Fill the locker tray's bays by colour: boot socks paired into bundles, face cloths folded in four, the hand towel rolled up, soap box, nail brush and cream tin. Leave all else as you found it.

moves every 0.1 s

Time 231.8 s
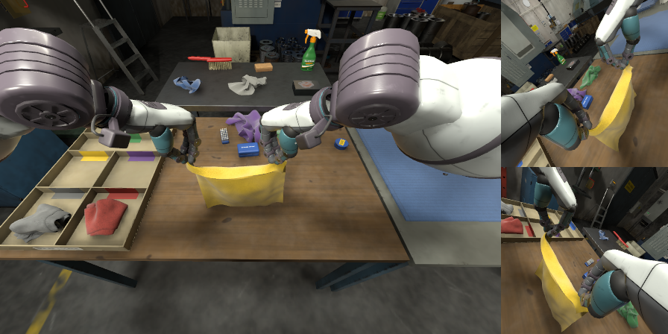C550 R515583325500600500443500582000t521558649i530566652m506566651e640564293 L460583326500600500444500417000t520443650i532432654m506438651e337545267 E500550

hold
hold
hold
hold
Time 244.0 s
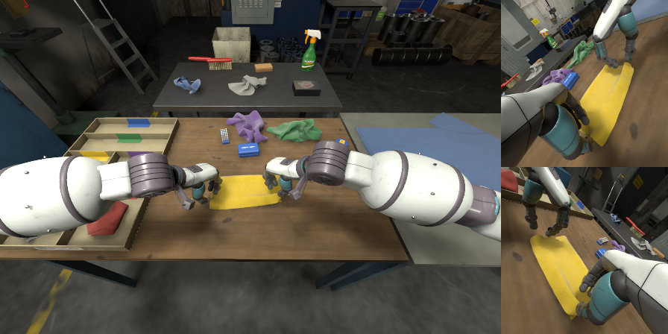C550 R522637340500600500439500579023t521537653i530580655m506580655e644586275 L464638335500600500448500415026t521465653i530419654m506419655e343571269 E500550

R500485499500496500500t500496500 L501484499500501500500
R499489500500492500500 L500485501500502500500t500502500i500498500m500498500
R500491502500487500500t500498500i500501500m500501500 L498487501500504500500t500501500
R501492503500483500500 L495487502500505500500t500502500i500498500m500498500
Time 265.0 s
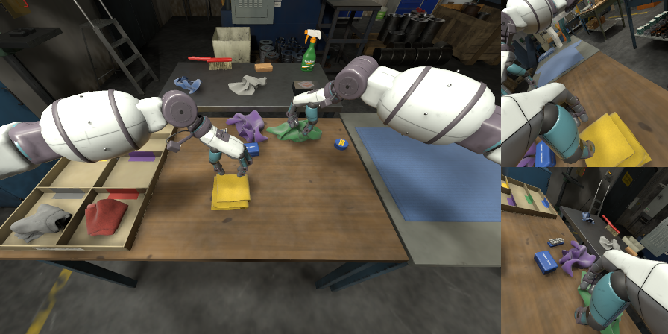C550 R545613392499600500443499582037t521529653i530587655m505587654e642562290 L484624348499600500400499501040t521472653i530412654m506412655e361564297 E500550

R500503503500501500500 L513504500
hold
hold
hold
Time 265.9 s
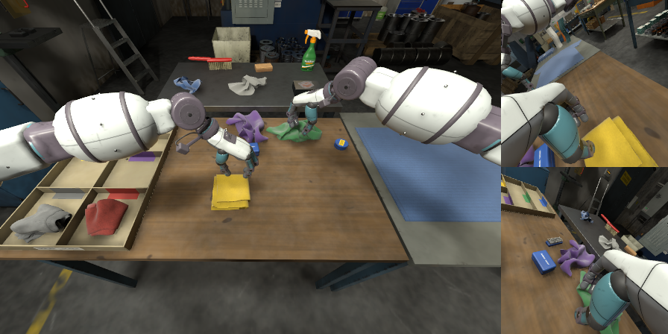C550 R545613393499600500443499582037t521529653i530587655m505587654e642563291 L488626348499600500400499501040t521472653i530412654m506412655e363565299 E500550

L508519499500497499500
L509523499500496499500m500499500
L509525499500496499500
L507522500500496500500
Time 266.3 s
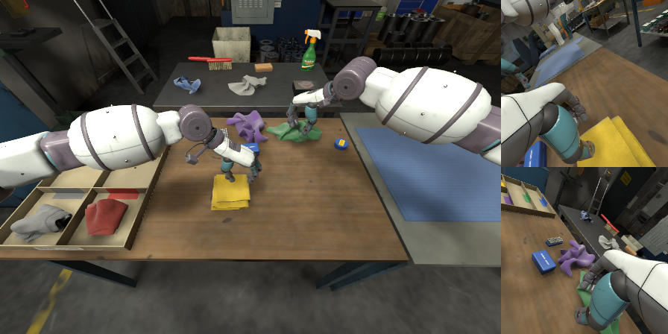C550 R545613393499600500443499582037t521529653i530587655m505587654e642563291 L491634348500600500400500497041t521473653i530411654m506411655e365570299 E500550

L503520500e502506499
L500519499e500505499
L499518500e500506498
L499517499e500508497
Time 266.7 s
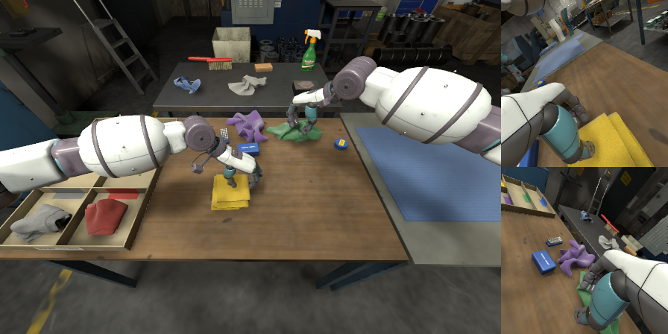C550 R545614393499600500443500582037t521529653i530587655m505587654e642563291 L492642347500600499400500495041t521473653i530411654m506411655e366573299 E500550

L500510501e500504498
L500508499
L500505500t500501500
hold
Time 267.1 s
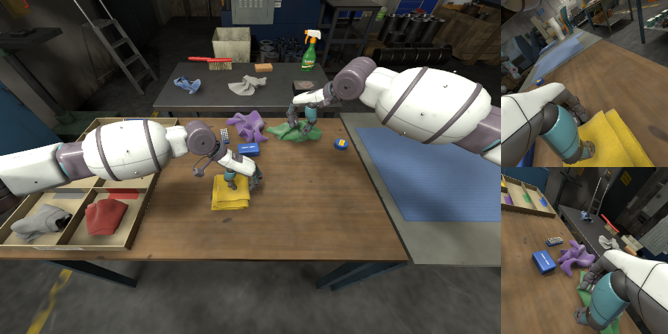C550 R545613393499600500443499582037t521529653i530587655m505587654e642563291 L492645348500600500400500495042t521473653i530411654m506411655e367574299 E500550

hold
L500503500500500499500
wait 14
L499504500t500497500i500502500m500503500
Lt501492499i500504500m500503499
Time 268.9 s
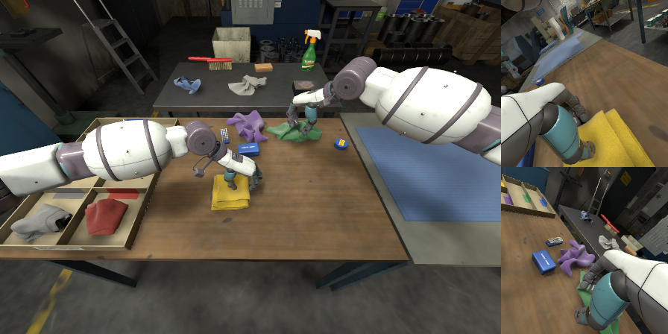C550 R545613393499600500443499582037t521529653i530587655m505587654e642563291 L492645348500600500400500494041t521473653i530412654m506411655e367574299 E500550

L499503500t501484497i500509498m500506498
Lt502478495i500512497m500507498
Lt502476493i500514496m500508498
Lt502482495m500507499
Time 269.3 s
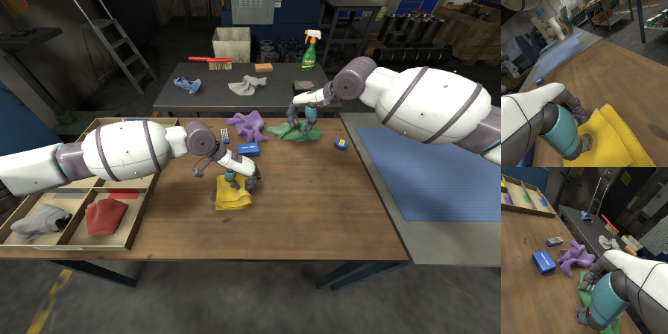C550 R545613393499600500443499582037t521529653i530587655m505587654e642563291 L492646348500600500400500494016t522457650i530422652m506419653e367574299 E500550

L501502499t501484496i500510498m501507499
L501503499t501485496i500511498
Lm500506499
Lt500489497i499509498
Lt501487496i499510497m500506499
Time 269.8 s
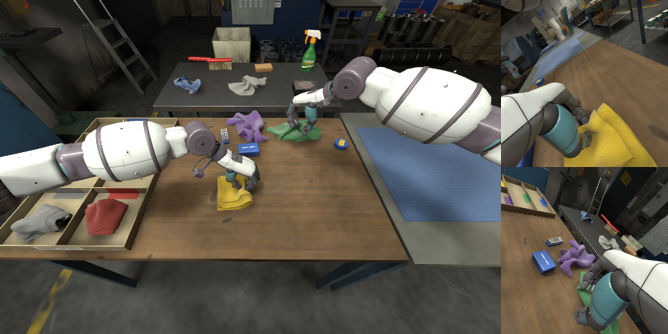C550 R545613393499600500443499582037t521529653i530587655m505587654e642563291 L492646348500600500400500494011t523455651i530424653m506423653e367575299 E500550

Lt501488496
Lt501482494i500513496m501507498
Lt502480493i500514496
Lm500507498
Lt501479493i500515495m500508498
hold
Lt501478492i499515495m500508497
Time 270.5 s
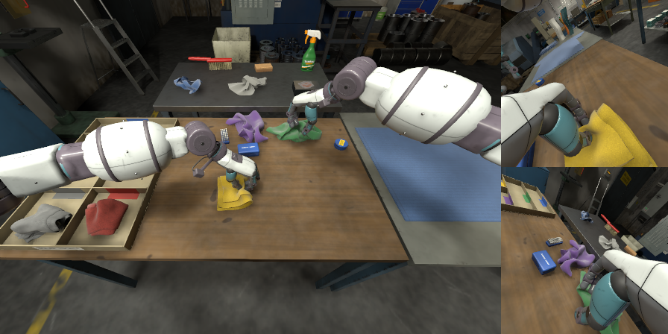C550 R545613393499600500443499582037t521529653i530587655m505587654e642563291 L492646348500600500400500495009t523454652i530425654m506425654e367575299 E500550

Li499516495m500509497
hold
Li500517494
Lt502477492m501509497
Lt502477491
Lt502476491
Li499517494
L500500500
L499499500
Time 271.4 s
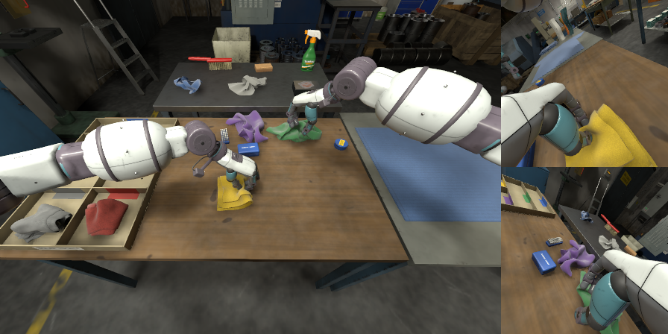C550 R545613393499600500443499582037t521529653i530587655m505587654e642563291 L492645348500600500400500495008t523454652i529426654m506426654e367575299 E500550

L498498500
L496494500m501509496
L495488501i500518493
L494484502
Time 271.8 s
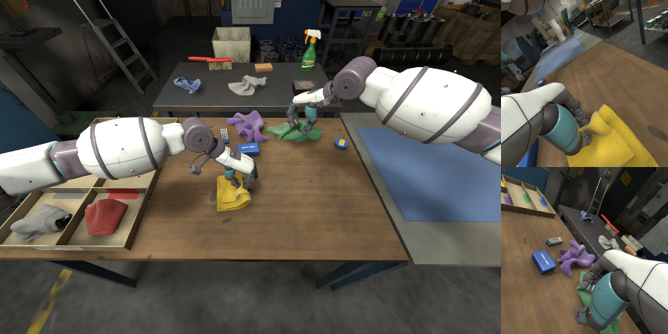C550 R545613393499600500443499582037t521529653i530587655m505587654e642563291 L491642348500600500400500495007t523454652i529426654m506427654e366573298 E500550

L494482502
L494482501
L493483499
L491482500
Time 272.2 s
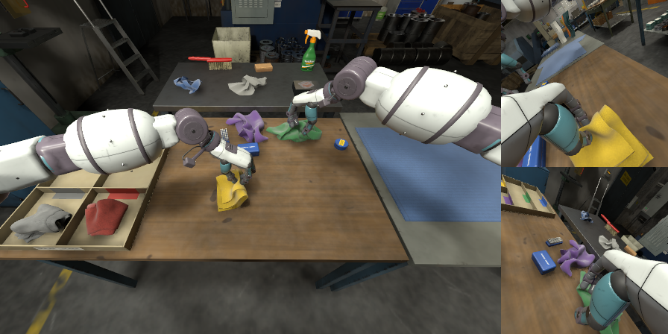C550 R545613393499600500443499582037t521529653i530587655m505587654e642563291 L488635348500600500400500495007t523454652i530426654m506427654e363570297 E500550

L489481501e491487496
L487479502
L486480501
L484479502
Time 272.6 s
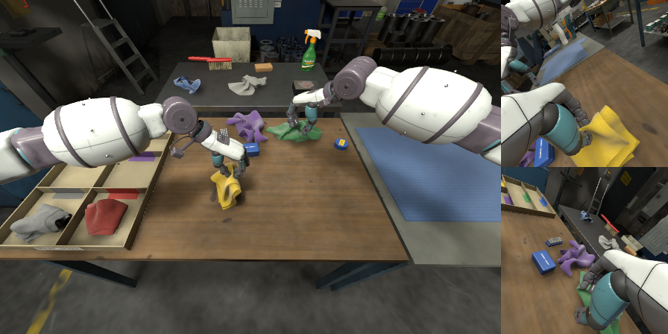C550 R545613393499600500443499582037t521529653i530587655m505587654e642563291 L483626349500600500400500495007t523454652i530426654m506427654e359565295 E500550

L484481502
L484480502
L484481502500499500500
L484480502500497500500
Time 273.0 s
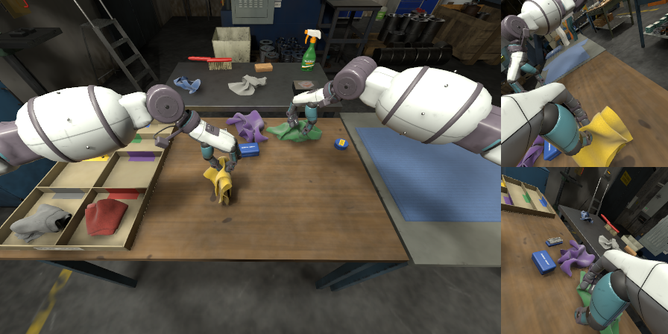C550 R545613393499600500443499582037t521529653i530587655m505587654e642563291 L476618349501600500400501494007t523454652i530426654m506427654e355562292 E500550

L482481502500495501500
L481481502499494501500e488486489
L481483502499494500500e488487488
L484485503500495500500m500509496
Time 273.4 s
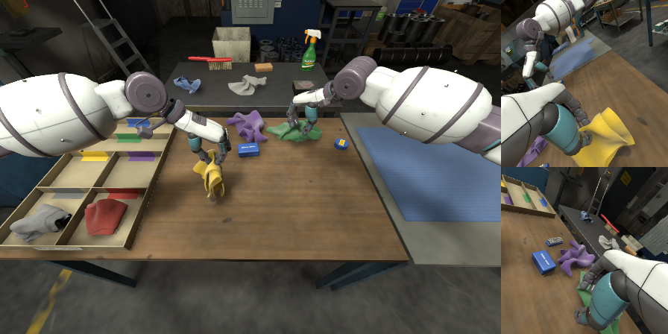C550 R545613393499600500443499582037t521529653i530587655m505587654e642563291 L469610350500600500401500486007t523454652i530427654m506427654e350556287 E500550

L487489502500497500500
L493494501
hold
hold
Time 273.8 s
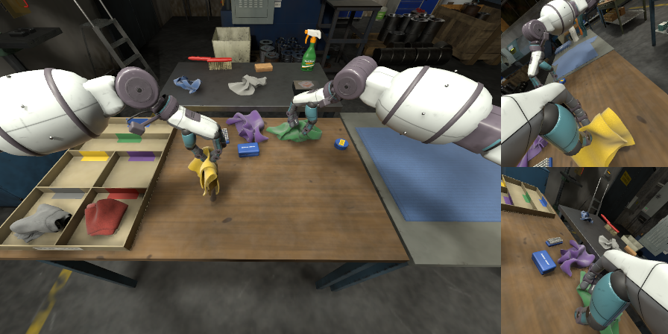C550 R545613393499600500443499582037t521529653i530587655m505587654e642563291 L466608351500600500401500484007t522454652i530427654m506427654e348555284 E500550

hold
hold
hold
hold
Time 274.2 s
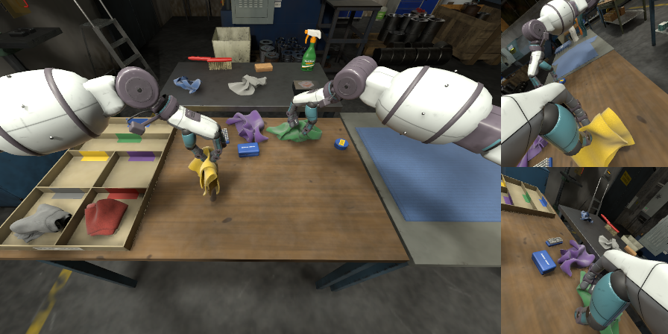C550 R545613393499600500443499582037t521529653i530587655m505587654e642563291 L466608351500600500401500484007t522454652i530427654m506427654e348555285 E500550

hold
hold
hold
L493498499500498500500
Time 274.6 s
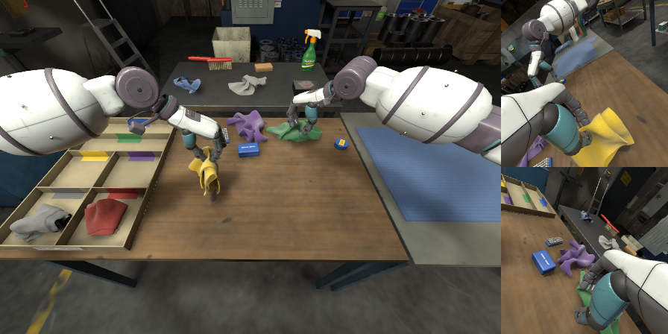C550 R545613393499600500443499582037t521529653i530587655m505587654e642563291 L466608351500600500401500484007t522454652i530427654m506427654e348555284 E500550

L485496499500495500500
L474493498500493500500
L468491498500491500500
L464490499500490500500
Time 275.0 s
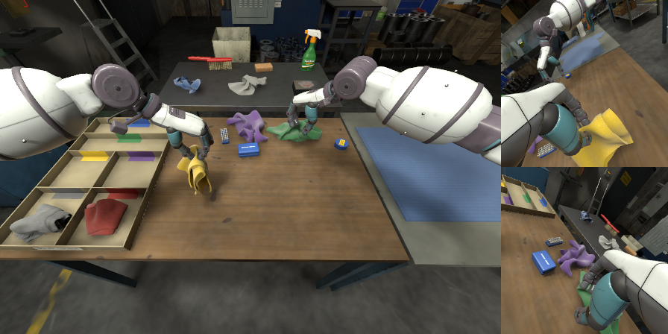C550 R545613393499600500443499582037t521529653i530587655m505587654e642563291 L455605350500600500404500474007t522454652i530427654m506427654e343553277 E500550

L464492499500490500500e483488470
L464494499500491500500e484488470
L464494499500490500500
L463495498500490501500t503475491
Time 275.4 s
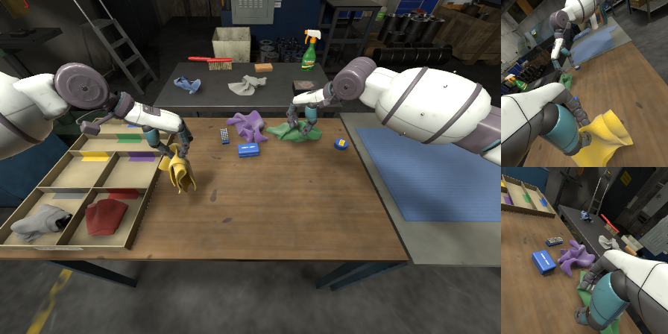C550 R545614393499600500443499582037t521529653i530587655m505587654e642563291 L441603350500600500408500461007t521454652i530427654m506427654e336549265 E500550

L463493498500490501500
L463494498500491500500
L463496498500490500500t504475490m500510496
L463498498500490500500
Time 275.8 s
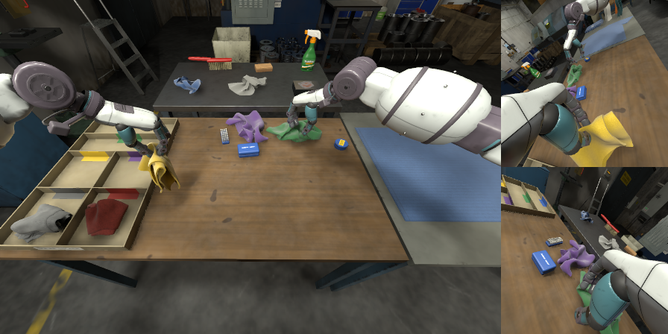C550 R545614393499600500443499582037t521529653i530587655m505587654e642563291 L426601349500600500414500448007t520454652i530427654m505426654e332546252 E500550

L464498498500490500500
L464497498500491500500
L464497498500490501500
L463499498500489501500
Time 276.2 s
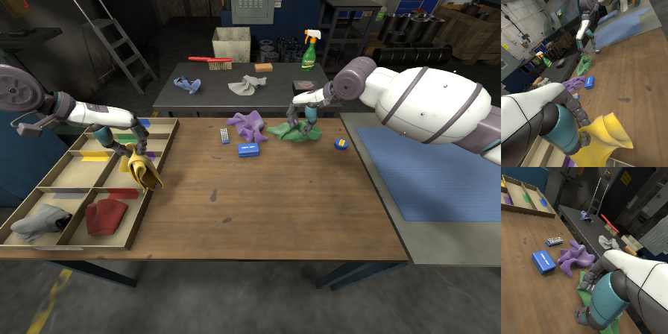C550 R545614393499600500443499582037t521529653i530587655m505587654e642563291 L411600348500600500422500437007t519454652i530428654m505426654e328543241 E500550

L462500498500489500500
L460501499500489500500
L459501500500488500500
L460501501500488501500
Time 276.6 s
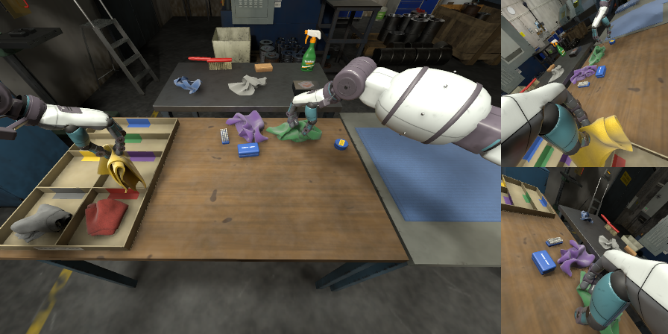C550 R545614393499600500443499582037t521529653i530587655m505587654e642563291 L395601348500600500433500426007t518454652i530428654m505426655e327540231 E500550

L460499501500488501500
L460499500500488500500i499517494
L459501498501488500500
L459502499501488500500m501511496
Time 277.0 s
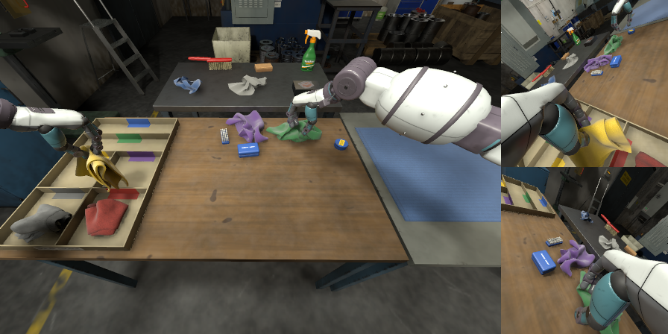C550 R545614393499600500443499582037t521529653i530587655m505587654e642563291 L378601348500600500446500416006t517454652i529429654m505426655e326537222 E500550

L459502500500488501500t507474490
L459502500500488501500e499498486
L460503500500488501500i500517493m501512495e500499486
L462501500500488500500e500499487
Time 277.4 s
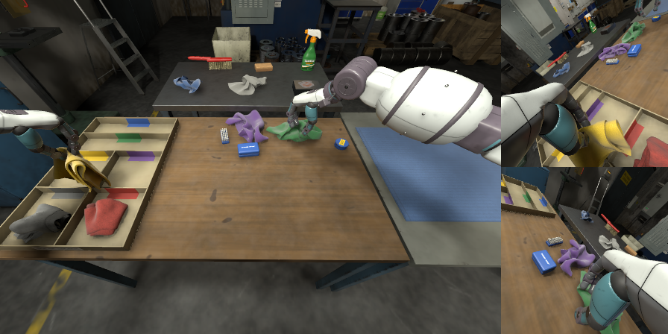C550 R545613393499600500443499582037t521529653i530587655m505587654e642563291 L362601348500600500461499408006t516454652i529429654m505426655e326535216 E500550

L464498500500487500500
L466499500500487500500
L467501500500488501500
L468502499500488501500
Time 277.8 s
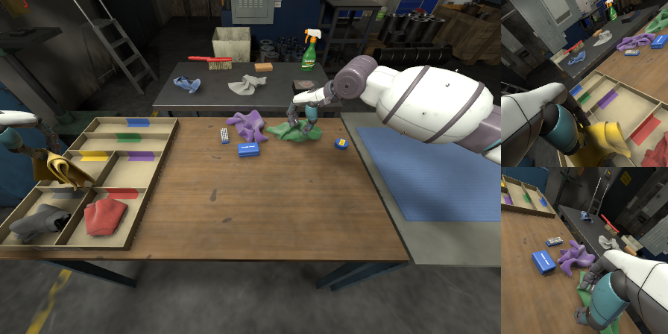C550 R545613393499600500443499582037t521529653i530587655m505587654e642563291 L348601348500600499477499403006t515454652i529430654m505426655e326534212 E500550

L470502499501488501500
L473503500501489501500
L475505500500491501500
L478510500500493500500
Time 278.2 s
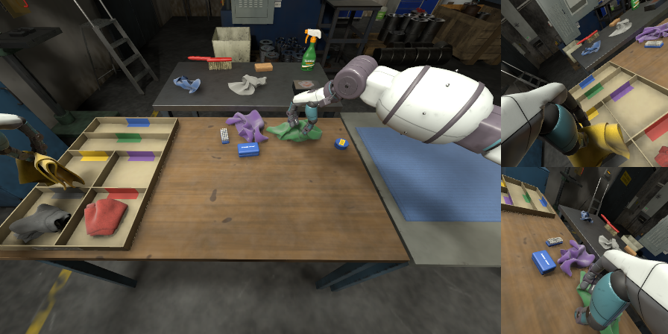C550 R545613393499600500443499582037t521529653i530587655m505587654e642563291 L338602348500600500490500400006t514454652i529430654m505426655e326533210 E500550

L481514500500495500500
L483517500500496501500
L485518499500496501500
L488517499500496500500
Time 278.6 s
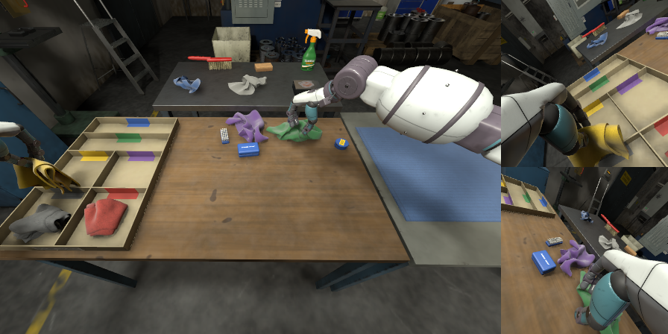C550 R545613393499600500443499582037t521529653i530587655m505587654e642562291 L331609348500600499497499400005t514454652i529430654m505426655e326533210 E500550

L492513500500497500500
L496507500
hold
hold
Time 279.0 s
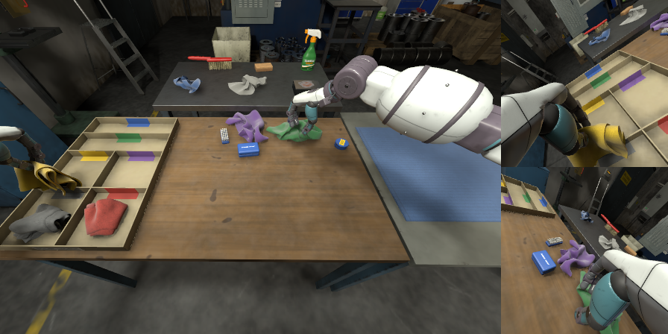C550 R545613393499600500443499582037t521529653i530587655m505587654e642562291 L329612348500600499499499400005t514454652i529430654m505426655e326533211 E500550

hold
hold
hold
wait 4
L499503502
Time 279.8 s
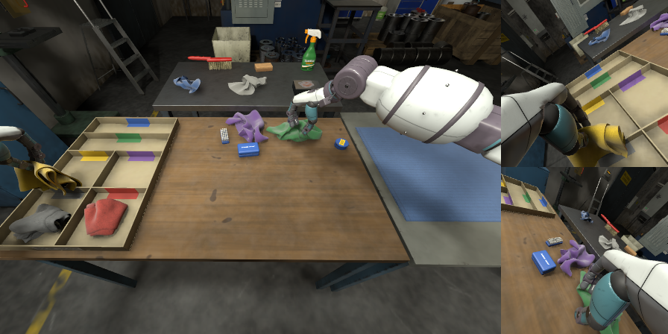C550 R545613393499600500443499582037t521529653i530587655m505587654e642563291 L329612348500600499499499400005t514454652i529430654m505426655e326533211 E500550

L498506503
L498510506
L498513508
L499515510
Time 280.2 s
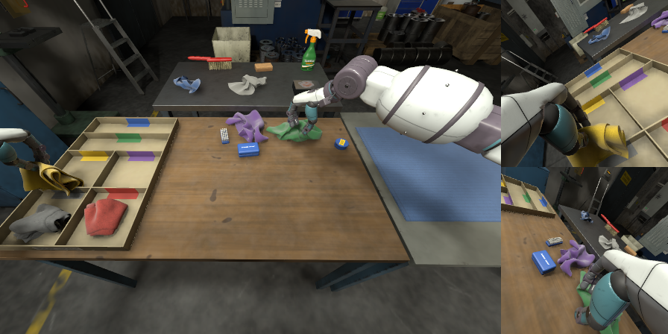C550 R545613393499600500443499582037t521529653i530587655m505587654e642563291 L328616350500600499499499400005t514454652i529430654m505426655e326534214 E500550

L499514510
L499512512
L499510512
L499510513
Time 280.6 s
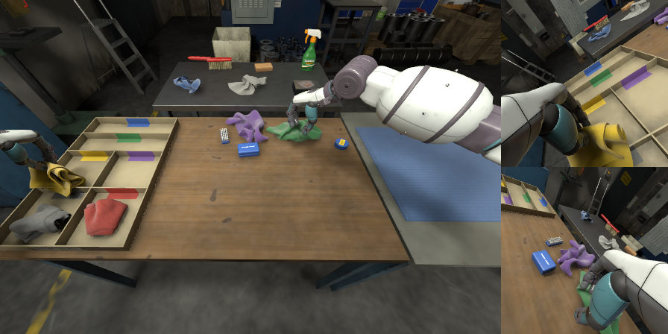C550 R545613393499600500443499582037t521529653i530587655m505587654e642563291 L328621355500600499499499400005t514454652i529430654m505426655e326537219 E500550

L501511513
L501511513
L501510512
L500510512
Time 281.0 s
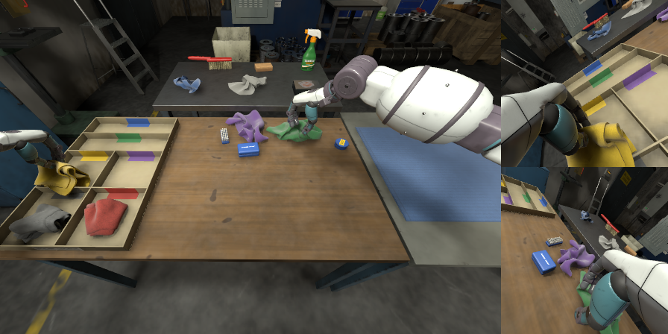C550 R545613393499600500443499582037t521529653i530587655m505587654e642562291 L328625360500600499499499400005t514454652i529430654m505426655e326540224 E500550

L500511512
L500511513
L500510513e502503514
L500510512501499500500e501502513
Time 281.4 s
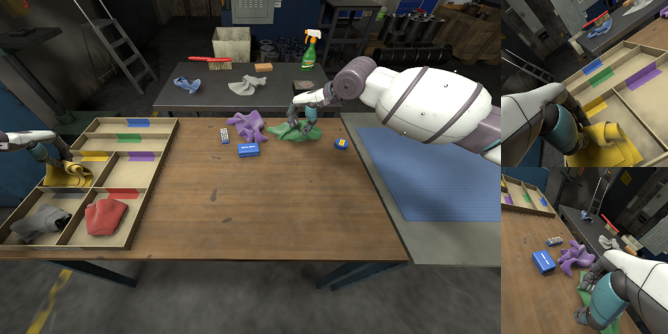C550 R545614393499600500443499582037t521529653i530587655m505587654e642564291 L328631366500600499499499400005t514454652i529430654m505426655e327544231 E500550

L500511511
L500514511
L500510514
L499511513
